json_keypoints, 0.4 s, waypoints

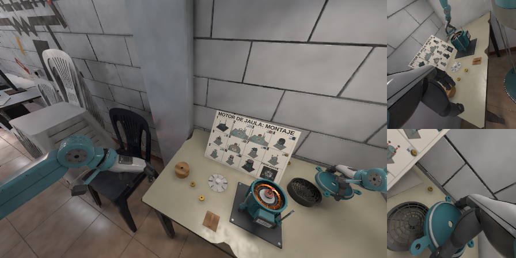R 394 -617 895, -2 -6 -100, 87 -49 2, 96, tips 16 -20 119, 21 112 121, 4 111 123. L 388 181 986, 0 0 -100, -33 94 0, 48, tips 15 -16 125, 24 -78 125, 6 -79 126. Base. Camera 135 -3 1431, 77 -3 -63, -4 -100 0
{"right": {"points": [396.3, -609.0, 1014.3, 343.8, -587.9, 893.7, 444.5, -645.3, 895.5], "thumb": [16.1, -20.4, 119.0], "index": [21.1, 111.8, 121.1], "middle": [4.5, 110.9, 123.2]}, "left": {"points": [388.1, 181.1, 1106.1, 377.0, 212.6, 986.0, 399.3, 148.8, 986.2], "thumb": [14.8, -15.8, 124.5], "index": [23.7, -78.1, 125.3], "middle": [6.0, -78.5, 125.7]}, "base": [0.0, 0.0, 0.000]}

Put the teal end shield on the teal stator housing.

{"right": {"points": [402.4, -562.2, 1054.9, 345.0, -552.1, 935.0, 457.0, -582.0, 934.9], "thumb": [16.0, 7.7, 124.9], "index": [18.5, 85.8, 127.1], "middle": [6.3, 98.9, 125.0]}, "left": {"points": [388.3, 181.3, 1106.5, 377.2, 212.9, 986.4, 399.6, 148.8, 986.6], "thumb": [15.0, -15.5, 124.5], "index": [23.5, -78.0, 125.6], "middle": [5.9, -78.7, 125.8]}}
